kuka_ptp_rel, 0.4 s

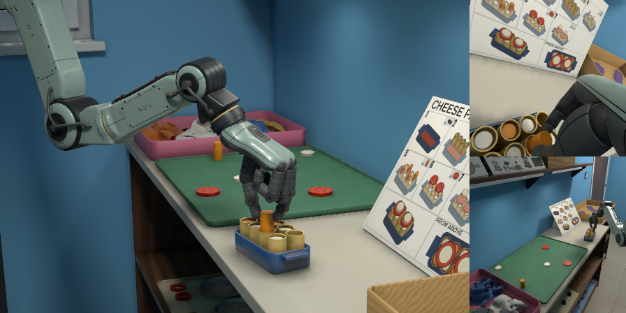R joints 78 14 101 6 -79 -11, 234 -552 99, -3 1 -100, 40 -92 -2, 10, tips 21 34 149, 21 72 151, 8 54 76, -13 52 67. Torso joints 755. Base. Camera -686 -1455 501, 66 71 -23, 73 -68 -2

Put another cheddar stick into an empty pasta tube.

PTP_REL {A1 0.01, A2 -0.39, A3 -1.18, A4 0.04, A5 1.56, A6 -0.18}
GRIP(0.0)
